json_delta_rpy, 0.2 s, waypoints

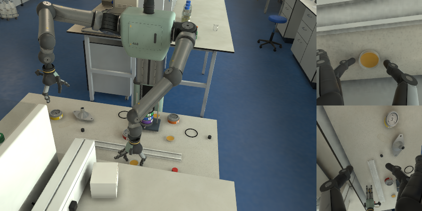R 482 -429 308, -2 0 -100, -98 18 2, 79, tips 0 -49 145, 23 102 129, 0 48 147, -23 102 129. L 594 52 24, -1 0 -100, 17 99 0, 69, tips 0 45 145, 23 -100 132, 0 -42 147, -23 -101 130. Base. Camera 1623 281 1162, -81 -9 -58, -16 98 7

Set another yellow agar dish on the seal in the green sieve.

{"right": {"position": {"x": 0.0, "y": -0.1, "z": 0.0}, "rotation": {"roll": -0.1, "pitch": 0.0, "yaw": 0.0}, "thumb": {"thumb_x": 0.0, "thumb_y": -0.8, "thumb_z": 0.0}, "index": {"index_x": 0.0, "index_y": 0.1, "index_z": -0.1}, "middle": {"middle_x": 0.0, "middle_y": 0.5, "middle_z": 0.0}, "ring": {"ring_x": 0.0, "ring_y": 0.1, "ring_z": -0.1}}, "left": {"position": {"x": 0.3, "y": 0.4, "z": -4.2}, "rotation": {"roll": 0.0, "pitch": -0.2, "yaw": 0.0}, "grip": 0.39, "thumb": {"thumb_x": 0.0, "thumb_y": -11.0, "thumb_z": 0.0}, "index": {"index_x": 0.0, "index_y": -3.0, "index_z": -3.0}, "middle": {"middle_x": 0.0, "middle_y": 11.0, "middle_z": 0.0}, "ring": {"ring_x": 0.0, "ring_y": -1.5, "ring_z": -0.6}}}
